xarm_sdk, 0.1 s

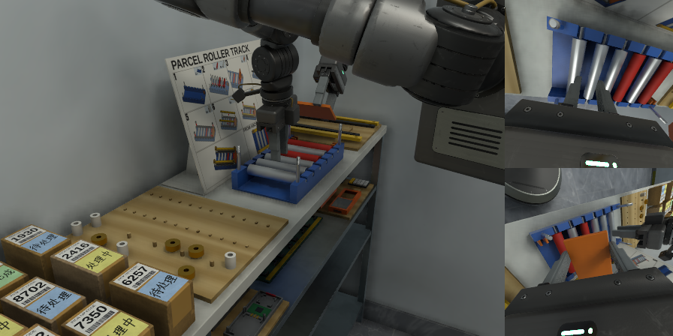R 482 -42 966, -19 62 -76, -21 73 64, 71. L 459 138 904, 4 -14 -99, 29 -95 14, 28. Camera -162 825 1247, 66 -64 -38, -70 -72 0
right.set_servo_cartesian([482.0, -42.5, 966.4, 139.8, -0.2, -163.5])
right.set_gripper_position(549)
left.set_servo_cartesian([459.2, 138.2, 903.9, 171.8, -0.1, 16.8])
left.set_gripper_position(217)

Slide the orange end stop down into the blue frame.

right.set_servo_cartesian([482.0, -42.1, 966.5, 139.9, -0.2, -163.5])
right.set_gripper_position(473)
left.set_servo_cartesian([468.1, 105.5, 928.1, 160.1, 0.4, 16.7])
